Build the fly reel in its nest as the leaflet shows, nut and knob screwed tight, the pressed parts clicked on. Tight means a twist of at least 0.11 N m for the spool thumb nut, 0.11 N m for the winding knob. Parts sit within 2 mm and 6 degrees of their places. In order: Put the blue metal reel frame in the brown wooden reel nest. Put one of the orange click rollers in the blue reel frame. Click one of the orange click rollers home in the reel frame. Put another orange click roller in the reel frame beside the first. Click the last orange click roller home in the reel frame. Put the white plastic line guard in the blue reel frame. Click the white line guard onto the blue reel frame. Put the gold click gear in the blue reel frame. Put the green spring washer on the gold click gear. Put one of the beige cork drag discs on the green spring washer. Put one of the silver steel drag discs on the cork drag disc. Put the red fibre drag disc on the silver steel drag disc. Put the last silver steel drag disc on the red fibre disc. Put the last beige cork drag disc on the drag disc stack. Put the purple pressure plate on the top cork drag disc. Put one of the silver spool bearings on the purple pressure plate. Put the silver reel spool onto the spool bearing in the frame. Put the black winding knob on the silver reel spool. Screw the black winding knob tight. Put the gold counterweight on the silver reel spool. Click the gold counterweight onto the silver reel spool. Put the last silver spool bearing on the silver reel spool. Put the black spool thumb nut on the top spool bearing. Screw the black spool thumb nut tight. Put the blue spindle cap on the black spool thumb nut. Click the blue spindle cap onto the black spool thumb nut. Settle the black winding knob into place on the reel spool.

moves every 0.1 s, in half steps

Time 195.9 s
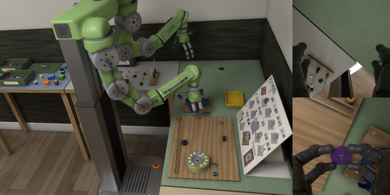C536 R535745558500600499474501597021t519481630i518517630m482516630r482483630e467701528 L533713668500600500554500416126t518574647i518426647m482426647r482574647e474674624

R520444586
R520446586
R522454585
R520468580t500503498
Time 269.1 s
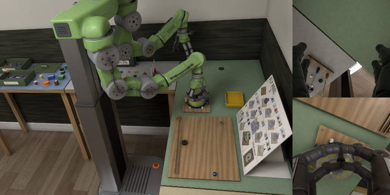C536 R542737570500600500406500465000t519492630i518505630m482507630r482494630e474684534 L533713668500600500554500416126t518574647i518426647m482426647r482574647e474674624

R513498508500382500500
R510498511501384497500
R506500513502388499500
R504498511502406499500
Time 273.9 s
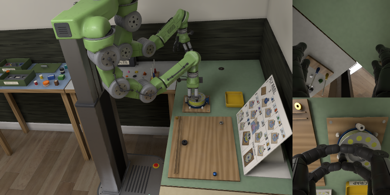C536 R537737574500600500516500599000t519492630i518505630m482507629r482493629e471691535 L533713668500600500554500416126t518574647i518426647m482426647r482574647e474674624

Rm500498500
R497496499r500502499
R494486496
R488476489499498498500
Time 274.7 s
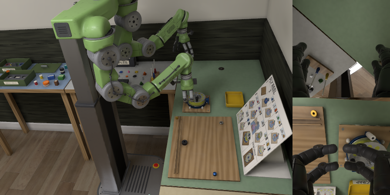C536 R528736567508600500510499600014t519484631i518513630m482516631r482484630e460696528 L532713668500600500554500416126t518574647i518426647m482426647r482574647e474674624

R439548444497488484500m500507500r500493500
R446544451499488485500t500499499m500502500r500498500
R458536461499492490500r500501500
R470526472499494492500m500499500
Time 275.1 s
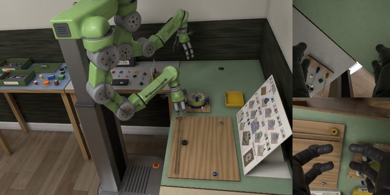C536 R517745556518598500502500600026t519479631i518521631m482522631r482478631e442702518 L532713668500600500554500416126t518574647i518426647m482426647r482574647e474674624

R482512485
Rm500499500
Rm500499500
Rt500501500i500499500m500499500r500501500
Rm500499500
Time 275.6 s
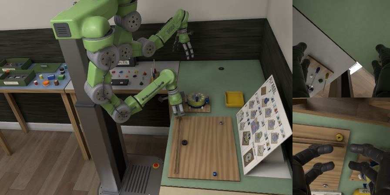C536 R515747555520598500500500600024t519480631i518520631m482521631r482479630e438703516 L533713668500600500554500416126t518574647i518426647m482426647r482574647e474674624

hold
R499506496
R498518494
R496528495
R497530497500500500500
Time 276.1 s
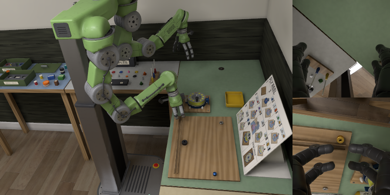C536 R515749554520598500500500600024t519480631i518520631m482520631r482480630e438704515 L532713668500600500554500416126t518574647i518426647m482426647r482574647e474674624

R497526497
R497518499
R497510499
R497504499
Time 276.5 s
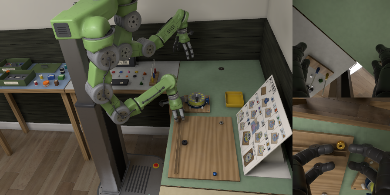C536 R515754554520598500500500600024t519480631i518520631m482520631r482480630e437704515 L533713668500600500554500416126t518574647i518426647m482426647r482574647e474674624

hold
hold
Rt500504500i500495500m500495500r500505500
hold
Rt500504500i500495500m500495500r500505500
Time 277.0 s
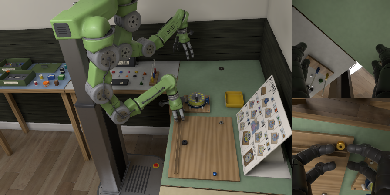C536 R515755554520598500500500600020t519482631i518518631m482518631r482482631e437704515 L532713668500600500554500416126t518574647i518426647m482426647r482574647e474674624

Rt500503500i500495500m500495500r500505500
Rt500503500i500495500m500495500r500505500
Rt500503500i500495500m500495500r500505500
Rt500501500i500497500m500495500r500505500
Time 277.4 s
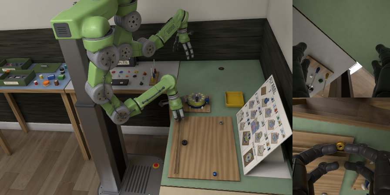C536 R515754554520598500500500600010t519486631i518512631m482512631r482489631e437704515 L532713668500600500554500416126t518574647i518426647m482426647r482574647e474674624

Rt500499500i500500499m500495500r500505500
Rm500495500r500505500
Rt500501499i500498498m500499499r500501499
Rt500504498i500494497m500497497r500503497
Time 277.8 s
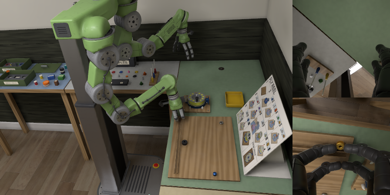C536 R515755554520598500500500600011t519485631i518512631m482507631r482493631e437704515 L532713668500600500554500416126t518574647i518426647m482426647r482574647e474674624

Rt500505498i500493497m500496497r500504497
hold
Ri500492497m500496498r500504498
Rt500505498i500491496m500495498r500505498
Rt500506497m500495497r500505497
Ri500490495m500494497r500506497
R497496499t500507496i500489494m500493496r500507496
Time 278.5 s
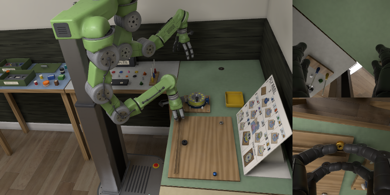C536 R515754554520598500500500600009t519486631i518511631m482506629r482494629e437704515 L532713668500600500554500416126t518574647i518426647m482426647r482574647e474674624

R498488501i500488494
R505480509500496500500t500508496i500488493m500492495r500508495
R516474522500490500500
R530468541500484500500
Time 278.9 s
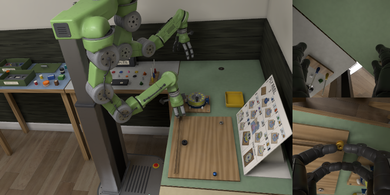C536 R518750557520598501496500600009t519486631i518511631m482506629r482494629e440704516 L532713668500600500554500416126t518574647i518426647m482426647r482574647e474674624

R543458560500478500500
R552450569500476500500
R556446574500474500500
R555446577500472500500
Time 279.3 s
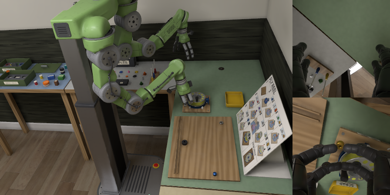C536 R527742570519598503480500598009t519486631i518511631m482506629r482494629e454700526 L533713668500600500554500416126t518574647i518426647m482426647r482574647e474674624

R555444577502470499500
R555444577502470499500
R557446576502472499500
R553470571502474499500
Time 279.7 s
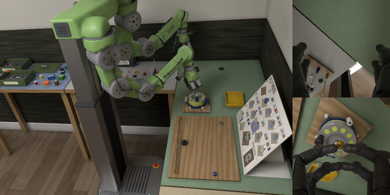C536 R541730589517598508458500591009t519486631i518511631m482506629r482494629e469691538 L532713668500600500554500416126t518574647i518426647m482426647r482574647e474674624

R549506564502476499500
R535536547501482497500
R516546524501490497500
R502538506
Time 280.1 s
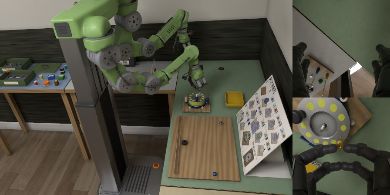C536 R547737598516598509448501585009t519486631i518511631m482506629r482494629e476687545 L533713668500600500554500416126t518574647i518426647m482426647r482574647e474674624

R497518497
hold
R497500497
R497500499502500499500
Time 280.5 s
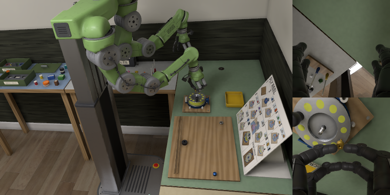C536 R547738597517598510448500586009t519486631i518511631m482506629r482494629e476688545 L532713668500600500554500416126t518574647i518426647m482426647r482574647e474674624

hold
hold
R496508499
R496516501
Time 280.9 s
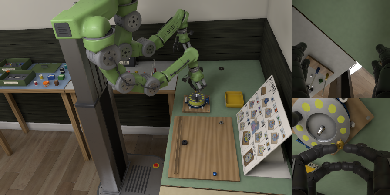C536 R547739598517598510448500586009t519486631i518511631m482506629r482494629e476688544 L532713668500600500554500416126t518574647i518426647m482426647r482574647e474674624

R496518501
R498514501
R497508499
hold
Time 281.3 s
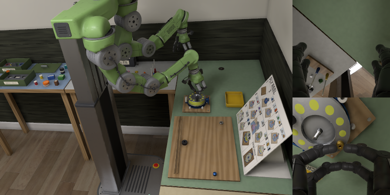C536 R547742598517598510448500586009t519486631i518511631m482506629r482494629e476689545 L533713668500600500554500416126t518574647i518426647m482426647r482574647e474674624

hold
Rt500505497i500492495m500495497r500505497
Rt500501500i500498500m500499500r500501500
Rt500499500i500501500m500501500r500499500
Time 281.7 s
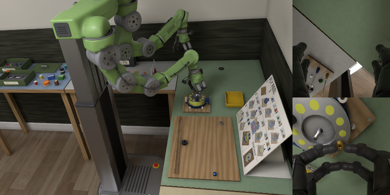C536 R547742598517598510448500586009t519486631i518511632m482506630r482494630e475689544 L532713668500600500554500416126t518574647i518426647m482426647r482574647e474674624

Rt500498500i500502500m500502500r500498500
R497500499t500497500i500503500m500502500r500498500
Rt500497500i500503500m500503500r500497500
Rt500497499i500504499m500507500r500493500
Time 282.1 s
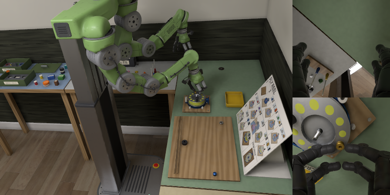C536 R547742598517598510448500586015t519483631i518514631m482509630r482491630e475689544 L533713668500600500554500416126t518574647i518426647m482426647r482574647e474674624

Rt500499499m500507500r500493500
Rt500501500m500505501r500494501
Rm500503501
R499496498t500501500
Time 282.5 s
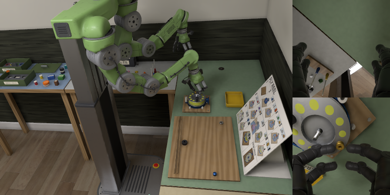C536 R547742598517598510448500586017t519483631i518516631m482515630r482484630e475689544 L532713668500600500554500416126t518574647i518426647m482426647r482574647e474674624

R499492496
R499488496t500506500i500496500m500496500r500504500
Ri500495500m500495500r500505500
Ri500495500m500495500r500505500
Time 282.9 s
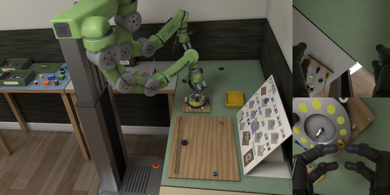C536 R547741598517598510448500585008t519489631i518513631m482512631r482487630e476689544 L532713668500600500554500416126t518574647i518426647m482426647r482574647e474674624

Rt500504500i500495500m500495500r500505500
Ri500495500m500495500r500505500
Rt500504500i500495500m500495500r500505500
Rt500504500i500495500m500495500r500505500
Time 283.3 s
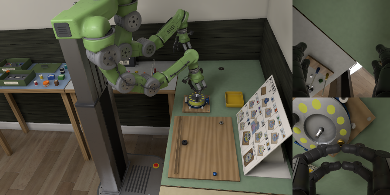C536 R547741598517598510448500586000t519493631i518508631m482507631r482493631e476689544 L532713668500600500554500416126t518574647i518426647m482426647r482574647e474674624

Rt500500499i500499499m500499499r500501499
R497502499t500505496i500492495m500492495r500508495
R497510499t500504497i500494496m500494496r500506496
R498518501i500494497m500493497r500507497
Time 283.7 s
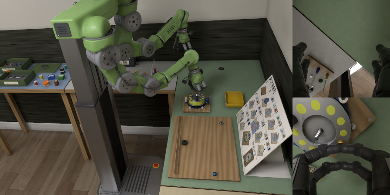C536 R547742598517598510448500586000t519494629i518506630m482506630r482494630e475689544 L532713668500600500554500416126t518574647i518426647m482426647r482574647e474674624

R497522499t500501500i500497499m500496499r500503499
R495528497t500505498i500491496m500491495r500509495
R494538496t500510495i500484491m500483489r500517489
R494542496t500513493i500480487m500479484r500521484
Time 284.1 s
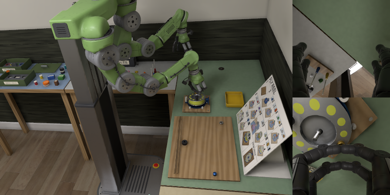C536 R547743598517598511448500585000t519495627i518505627m482505630r482494630e476688545 L532713668500600500554500416126t518574647i518426647m482426647r482574647e474674624

R494542494
Ri500481489
hold
hold
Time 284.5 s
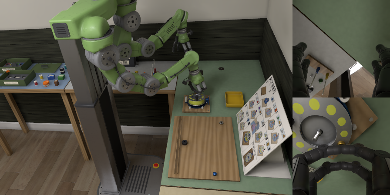C536 R548743598517598511448500585000t519495626i518506627m482505630r482495630e476688545 L532713668500600500554500416126t518574647i518426647m482426647r482574647e474674624

R494526496t500511496i500482491m500481486r500519486
R494512496t500509498i500484493m500484488r500516489
R496498495t500508498i500486494m500485490r500515490
R497488497t500507498i500487494m500486491r500514491
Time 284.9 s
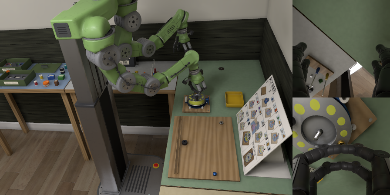C536 R547743598516598510448500585000t519495628i518505629m482505630r482495630e476688545 L533714668500600500554500416126t518574647i518426647m482426647r482574647e474675624

R497488497t500503499i500492496m500492494r500508494
Rt500495500i500503499m500503498r500497498
Rt500489502i500510501m500510500r500490501
Ri500511501m500510501r500490501
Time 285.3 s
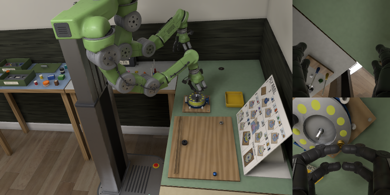C536 R547741597517598510448500586007t519487630i518511629m482510629r482489629e475689544 L532713668500600500554500416126t518574647i518426647m482426647r482574647e474674624

Rr500492502
Rm500504501
hold
hold
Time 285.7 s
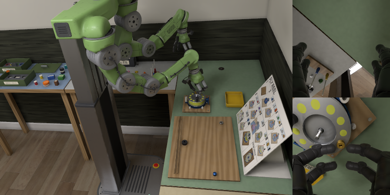C536 R547742597517598510448500586017t519484631i518516630m482516631r482484631e475689544 L533713668500600500554500416126t518574647i518426647m482426647r482574647e474674624

R497502499
R497506499t500504500i500498500m500497500r500503500
R497506499t500507500i500495500m500495500r500505500
Rm500495500r500505500
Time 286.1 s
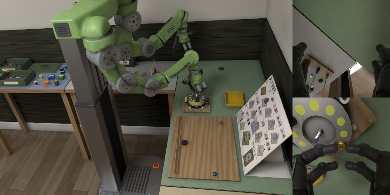C536 R547743597517598510448500586010t519488631i518514630m482513631r482487631e475689544 L532713668500600500554500416126t518574647i518426647m482426647r482574647e474674624

Rt500499500i500495500m500495500r500505500
Ri500500499m500495500r500505500
Ri500500499m500495500r500505500
Rm500495500r500505500
